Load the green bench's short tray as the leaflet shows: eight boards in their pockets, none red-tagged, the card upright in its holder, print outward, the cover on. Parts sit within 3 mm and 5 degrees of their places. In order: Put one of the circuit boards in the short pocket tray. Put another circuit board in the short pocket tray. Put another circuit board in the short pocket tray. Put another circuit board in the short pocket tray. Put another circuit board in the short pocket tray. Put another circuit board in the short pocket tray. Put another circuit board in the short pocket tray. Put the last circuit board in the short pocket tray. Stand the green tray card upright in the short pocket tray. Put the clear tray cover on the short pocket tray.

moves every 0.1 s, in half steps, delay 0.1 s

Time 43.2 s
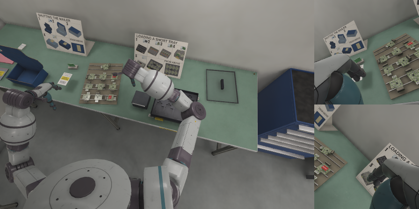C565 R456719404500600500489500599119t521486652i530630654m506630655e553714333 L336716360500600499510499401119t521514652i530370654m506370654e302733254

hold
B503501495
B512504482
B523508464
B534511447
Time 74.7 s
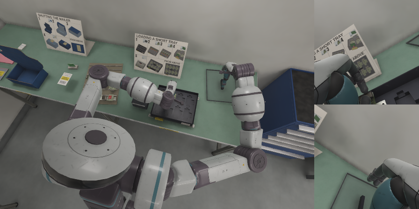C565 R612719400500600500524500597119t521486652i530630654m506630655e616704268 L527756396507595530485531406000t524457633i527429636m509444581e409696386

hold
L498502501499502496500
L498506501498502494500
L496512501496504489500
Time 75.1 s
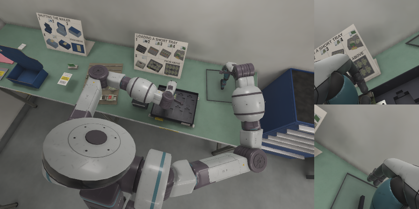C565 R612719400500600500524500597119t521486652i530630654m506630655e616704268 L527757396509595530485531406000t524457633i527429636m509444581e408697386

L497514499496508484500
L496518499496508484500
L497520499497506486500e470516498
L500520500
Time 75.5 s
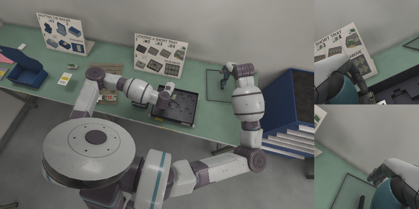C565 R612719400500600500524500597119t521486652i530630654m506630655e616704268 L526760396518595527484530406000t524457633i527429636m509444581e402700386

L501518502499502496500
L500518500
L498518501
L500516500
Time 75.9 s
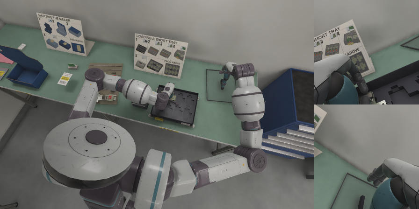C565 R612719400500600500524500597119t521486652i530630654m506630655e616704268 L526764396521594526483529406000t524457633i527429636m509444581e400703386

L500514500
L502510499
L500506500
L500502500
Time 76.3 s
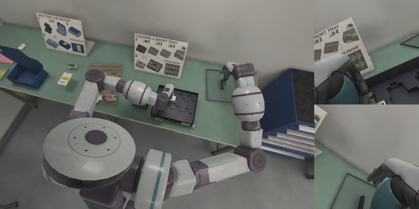C565 R612719400500600500524500597119t521486652i530630654m506630655e616704268 L526766396521594526483529406000t524457633i527429636m509444581e400705385

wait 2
Lt501497499
Lt500499500i500501500
Lt500501500i500499500
L500500500
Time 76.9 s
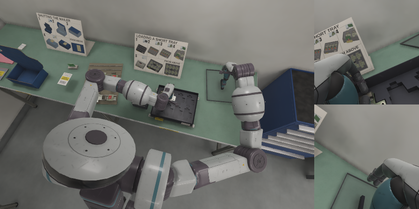C565 R612719400500600500524500597119t521486652i530630654m506630655e616704268 L526766396521594526483529406000t524457633i527429637m509444581e400705385

Lt500502500i500498500
hold
Lt500503500i499496500
Lt500504500i499492500m500501503
Lt500502500i499492499m500501507
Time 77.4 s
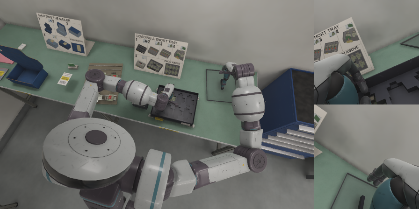C565 R612719400500600500524500597119t521486652i530630654m506630655e616704268 L526766396521594526483529406002t524459633i527428636m509444581e400705385

Li499493500m500500507
Lm500500507
Lm500500505
L500500500
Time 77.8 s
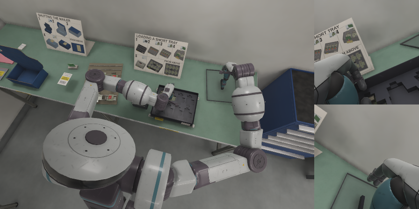C565 R612719400500600500524500597119t521486652i530630654m506630655e616704268 L526766396521594526483530406008t524461633i526421635m509445589e400705385

Li500499500m500500502
hold
Li500501500
Li500502500
hold
Li500502500
Li500502500
L499494498
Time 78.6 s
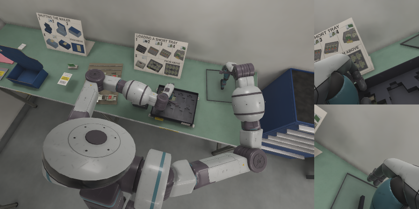C565 R612719400500600500524500597119t521486652i530630654m506630655e616704268 L526766396521594526483530406007t524461633i526422635m509446593e400705385

L496482499e499486503
L485462506498498501500e488472507
L469446509495496504500e473462508
L444444516493494505500e449460506
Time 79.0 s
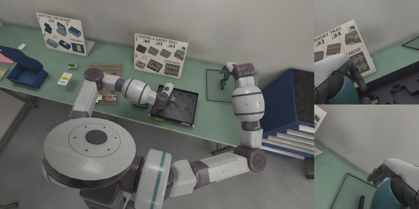C565 R612719400500600500524500597119t521486652i530630654m506630655e616704268 L525761396521594525484529406006t524461633i526423635m509446593e399702386

L416450522493494505500e420462502
L391470529493494505500e394470496
L376486533491494505500e378476487
L370498535491494505500e371480479
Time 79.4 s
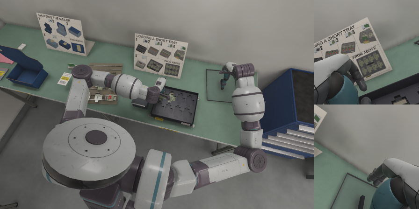C565 R612719400500600500524500597119t521486652i530630654m506630655e616704268 L507753401517596522487524404006t524461633i526423635m509446593e384695386

L368500536491494505500e370480471
L367500534491494505500e374480463
L367498534491494505500e373476455
L367498534491494505500e377476449
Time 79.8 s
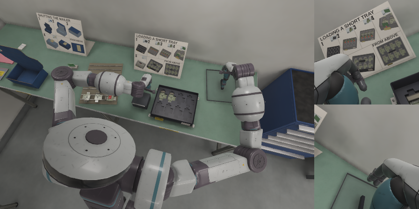C565 R612719400500600500524500597119t521486652i530630654m506630655e616704268 L480753407513598517490518402006t524461633i526423635m509446593e358691380

L366500534491492505500e383478443
L366500536493492505500e387480437
L368498536493494505500e394478432
L367502534491494505500e402480429
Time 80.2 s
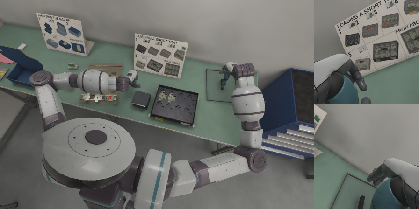C565 R612719400500600500524500597119t521486652i530630654m506630655e616704268 L453752414510599512495513401006t524461633i526423635m509446593e335687369

L367500534491494505500e407480426
L367498534493494505500e414480423
L367500534494494507500e423486424
L368500536494492507500e430488425
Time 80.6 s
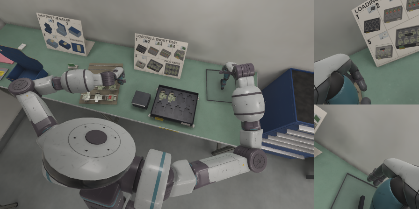C565 R612719400500600500524500597119t521486652i530630654m506630655e616704268 L426753420506600507498508400006t524461633i526423635m509446593e315683354

L368500536492492507500e438488429
L370502535491494505500e442486430
L372502534493494505500e453486436
L385510529495494504500
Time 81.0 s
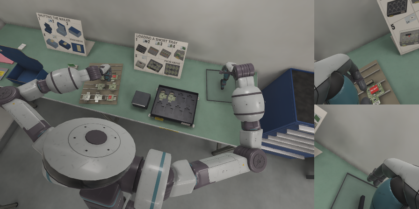C565 R612719400500600500524500597119t521486652i530630654m506630655e616704268 L399753426502600502502502400006t524461633i526423635m509446593e303681339

L405522524495496504500
L432534518497498503500
L457542511499498503500
L479542506
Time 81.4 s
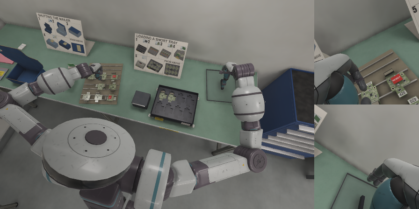C565 R612719400500600500524500597119t521486652i530630654m506630655e616704268 L382758430500600499505499400006t524461633i526423635m509446593e297680330

L491532503
L496516501
hold
hold
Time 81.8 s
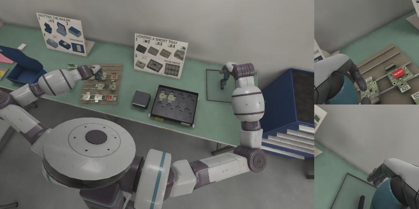C565 R612719400500600500524500597119t521486652i530630654m506630655e616704268 L379763431499600499505499400006t524461633i526423635m509446593e296682330

hold
L500506500
L500512500
L500522500
L500528500
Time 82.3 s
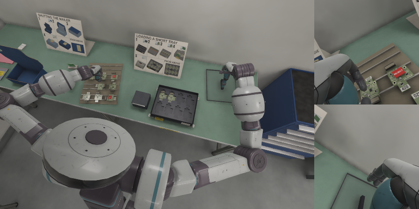C565 R612719400500600500524500597119t521486652i530630654m506630655e616704268 L379764431499600499505499400006t524461633i526423635m509446593e297682330

L500532500
L500530500
L500524500
L500518500
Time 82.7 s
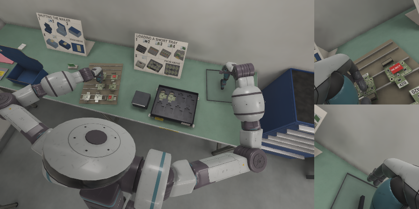C565 R612719400500600500524500597119t521486652i530630654m506630655e616704268 L379770431499600499505499400006t524461633i526423635m509446593e297683331

L500512500
L500508500
hold
hold
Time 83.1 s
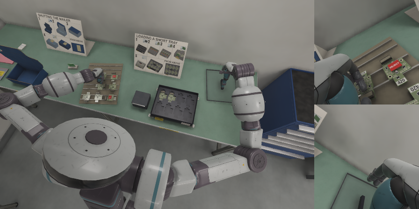C565 R612719400500600500524500597119t521486652i530630654m506630655e616704268 L379773431499600499505499400006t524461633i526423635m509446593e298684331

Lt500499500i500501500
Lt500496500i500505500
hold
Lt500496500i500505500
Lt500497500i500505500
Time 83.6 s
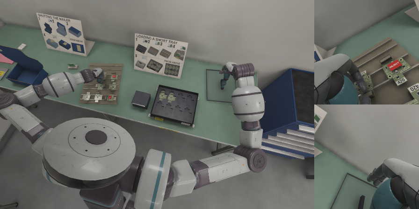C565 R612719400500600500524500597119t521486652i530630654m506630655e616704268 L379773431499600499505500400001t524458633i527427635m509446593e298684331

Lt500497500i500505500
Lt500500499i500501499
Lt501498498i501502498m500500498
Lm500501496
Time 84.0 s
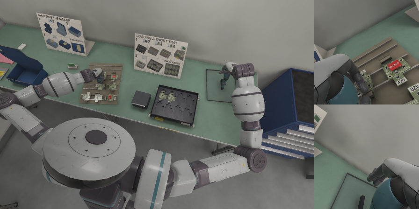C565 R612719400500600500524500597119t521486652i530630654m506630655e616704268 L379773431499600499505500400000t524457634i527429636m509446593e298684331

Lt501496498i501504498
Lm500500496
Lm500500496
Lm500500496
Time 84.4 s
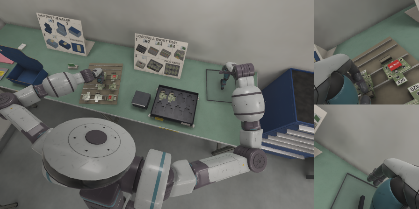C565 R612719400500600500524500597119t521486652i530630654m506630655e616704268 L379773431499600499505500400000t524457633i528429635m509446587e298684331

Lm500500496
hold
L500496500m500499497
L500490500
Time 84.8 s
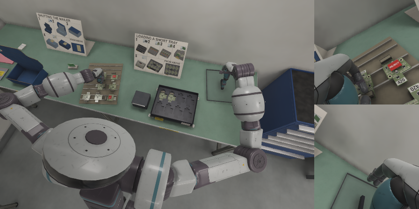C565 R612719400500600500524500597119t521486652i530630654m506630655e616704268 L379773431499600499505499400000t524457633i528429635m509446583e298684331

L500482500
L502470499500504500500
L504454499502510499500e491480488
L506434498502520499500
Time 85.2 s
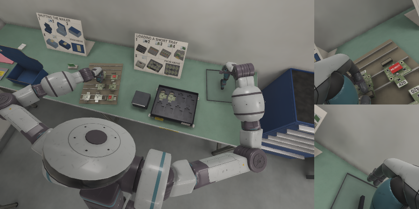C565 R612719400500600500524500597119t521486652i530630654m506630655e616704268 L380768431499600500504500400000t524457633i528429635m509445581e297683330

L512416498504534499500
L524414491504546501500
L542422487504556501500
L564442483504560501500
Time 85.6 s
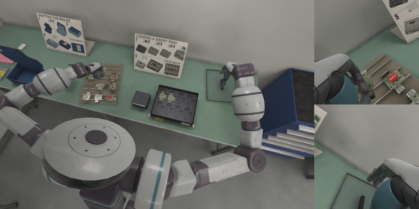C565 R612719400500600500524500597119t521486652i530630654m506630655e616704268 L383753430499600503479503402000t524457633i528429635m509445581e294679326

L584466480504562499500
L602488475504562501500
L611498472504562501500e528496547
L615502471504562501500e533494554
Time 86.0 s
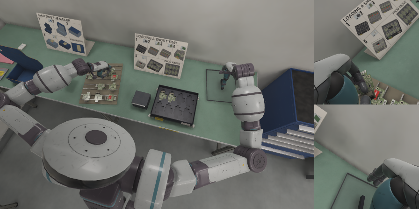C565 R612719400500600500524500597119t521486652i530630654m506630655e616704268 L400746426500600507440505420000t524457633i528429635m509445581e296678329

L615500471507562502500e542494561
L614502469505562502500
L615498471505562502500
L615502471506562504500
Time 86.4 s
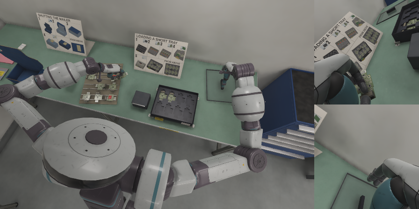C565 R612719400500600500524500597119t521486652i530630654m506630655e616704268 L423746420502599511412506452000t524457633i528429635m509445581e304678340

L615502471506562504500e568504575
L614502469506562504500e580502579
L615500471507562506500e586500579
L614502469507562506500
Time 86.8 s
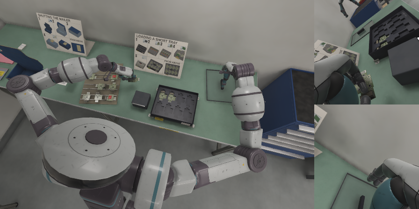C565 R612719400500600499524500597119t521486652i530630654m506630655e616704268 L446746415503599514400504494000t524457633i528429635m509445581e317678355

L613498471507560508500
L613500471507560508500e610508573
L615500471507560508500e619502569
L613500471508560510500e626502565
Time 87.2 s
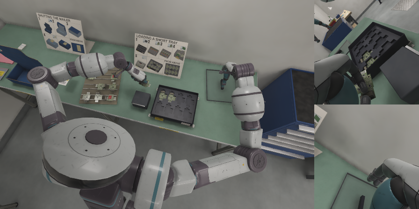C565 R612719400500600499524501597119t521486652i530630654m506630655e616704268 L469746409505598518407498535000t524457633i528429635m509445581e337680371

L613500471509560512500e632502558
L612502469509560512500e643500552
L615498471509560512500e648494544
L613498471509560512500e651492534
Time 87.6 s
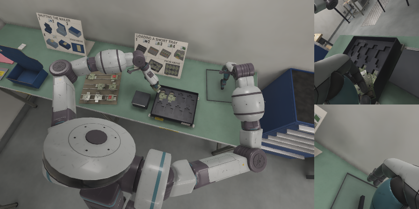C565 R612719400500600499524500597119t521486652i530630654m506630655e616704268 L492746404506598521430489570000t524457633i528429635m509445581e363680383

L613500471509560514500e658492525
L613498471511558513500e663488515
L614500469512558515500e665488503
L612500469512558515500e667486492
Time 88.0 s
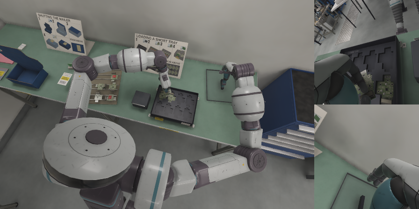C565 R612719400500600499524501597119t521486652i530630654m506630655e616704268 L515746398507597525466479591000t524457633i528429635m509445581e394679389

L610502470510556516500e670486480
L601508474509550514500e652490472
L585522477509540512500e631498469
L563534485507528508500
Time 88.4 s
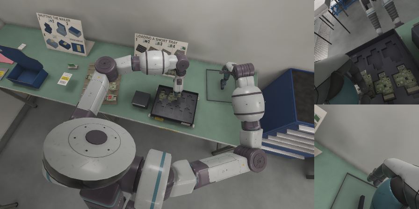C565 R612719400500600499524501597119t521486652i530630654m506630655e616704268 L536747393508596527504472596000t524457633i528429635m509445581e427677385

L540542492506514504500
L519540495503506501500
L510530498
L506516500502500499500e503520497
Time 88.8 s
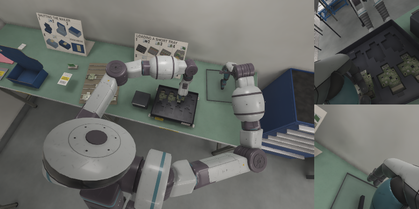C565 R612719400500600500524500597119t521486652i530630654m506630655e616704268 L544755391507595529515470594000t524457633i528429635m509445581e441680381

hold
hold
L498500501
hold
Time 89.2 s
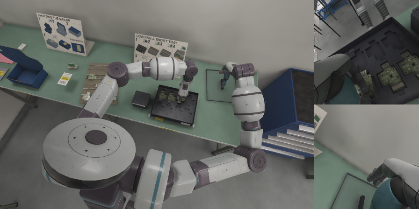C565 R612719400500600500524500597119t521486652i530630654m506630655e616704268 L545756391507595530514470594000t524457633i528429635m509445581e442683381

hold
hold
L502502499e500510500
L502506499e497520499
L502512499e499528498
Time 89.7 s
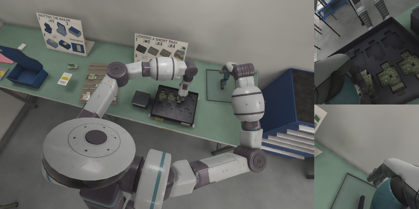C565 R612719400500600500524500597119t521486652i530630654m506630655e616704268 L544756391507595530514469594000t524457633i528429635m509445581e442683381

L501514502502498499500e499526498
L500522500
L501520502
L502520499
